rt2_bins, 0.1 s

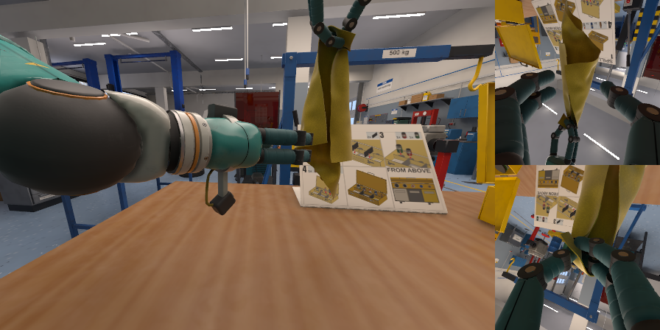R 582 6 1266, 73 -22 -64, -2 93 -35, 0, tips 0 -6 146, 12 4 147, -12 4 148. L 468 85 1071, 90 -42 -7, 42 91 0, 55, tips 0 37 146, 12 -36 146, -12 -35 146. Base. Head 22 12. Camera 195 35 1095, 91 36 -21, 37 -93 0

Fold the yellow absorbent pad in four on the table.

0 128 128 128 128 128 128 255 128 128 128 128 128 128 128 128 128 128 128 128 128 128 128 143 128 128 128 128 128 128 128 128 128 128 128 128 128 128
